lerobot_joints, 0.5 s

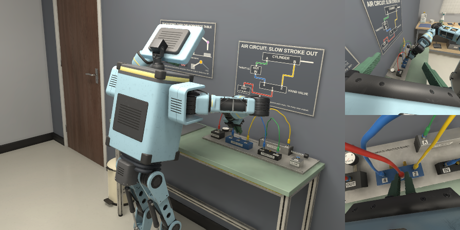R joints 101 50 -107 121 43 -73 81, 494 -238 113, 57 -10 -82, -1 -99 12, 12. L joints 81 55 -23 122 -70 66 -17, 389 159 499, 34 -88 -32, -93 -26 -26, 110. Torso joints 499. Base. Camera -1138 -1263 812, 68 66 -31, 70 -71 2
{"right_j1.pos": 101.2, "right_j2.pos": 49.9, "right_j3.pos": -107.3, "right_j4.pos": 120.5, "right_j5.pos": 43.2, "right_j6.pos": -73.3, "right_j7.pos": 81.2, "right_grip.pos": 11, "left_j1.pos": 80.5, "left_j2.pos": 55.0, "left_j3.pos": -22.9, "left_j4.pos": 122.4, "left_j5.pos": -70.5, "left_j6.pos": 66.2, "left_j7.pos": -16.6, "left_grip.pos": 100, "t1.pos": 498.6, "forward.pos": 0.0, "left.pos": 0.0, "turn_left.pos": 0.0}

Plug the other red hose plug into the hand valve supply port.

{"right_j1.pos": 98.2, "right_j2.pos": 48.6, "right_j3.pos": -105.0, "right_j4.pos": 115.6, "right_j5.pos": 42.7, "right_j6.pos": -68.5, "right_j7.pos": 86.4, "right_grip.pos": 0, "left_j1.pos": 80.3, "left_j2.pos": 55.0, "left_j3.pos": -22.9, "left_j4.pos": 122.3, "left_j5.pos": -70.5, "left_j6.pos": 66.1, "left_j7.pos": -16.7, "left_grip.pos": 100, "t1.pos": 498.9, "forward.pos": 0.0, "left.pos": 0.0, "turn_left.pos": 0.0}
